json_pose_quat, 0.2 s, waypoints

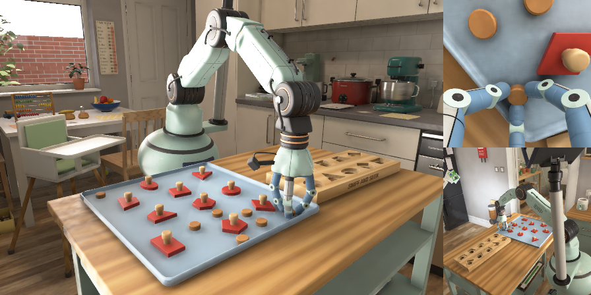R 600 -113 900, 0 0 -100, -53 85 0, 20, tips 0 -18 146, 16 9 146, -16 8 146. Base. Camera 1022 -637 1224, -76 59 -26, 61 79 0
{"arm": {"position": [0.600, -0.113, 0.900], "rotation": [0.000, -0.276, 0.961, 0.000], "gripper": 0.020, "thumb": [0.000, -0.018, 0.146], "index": [0.016, 0.009, 0.146], "middle": [-0.016, 0.008, 0.146]}, "base": [0.000, 0.000, 0.000]}

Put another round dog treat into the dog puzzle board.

{"arm": {"gripper": 0.005, "thumb": [0.000, -0.011, 0.143], "index": [0.006, 0.003, 0.141], "middle": [-0.006, 0.003, 0.142]}}
